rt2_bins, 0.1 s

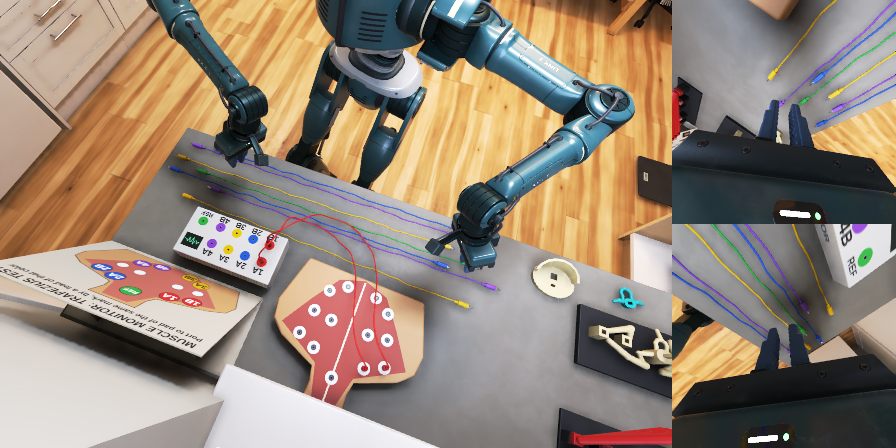R 472 -76 902, 17 -26 -95, 97 -12 20, 15. L 378 516 938, 1 33 -94, -73 -65 -23, 16. Base. Camera 747 370 1632, -36 -18 -92, -58 81 6

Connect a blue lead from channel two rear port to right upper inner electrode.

0 124 121 126 115 131 134 221 116 128 124 136 138 121 219 128 128 128
